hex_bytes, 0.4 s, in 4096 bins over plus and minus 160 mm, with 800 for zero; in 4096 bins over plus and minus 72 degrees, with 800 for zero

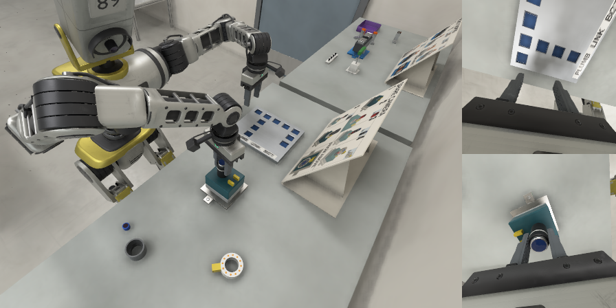R 5 559 425, 0 100 0, -66 0 75, 33. L 108 558 752, 0 100 0, -57 0 -82, 58. Base. Camera 665, 4 76 65, 100 -5 0

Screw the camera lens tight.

80080080080080080088880080080080080080077F800800800
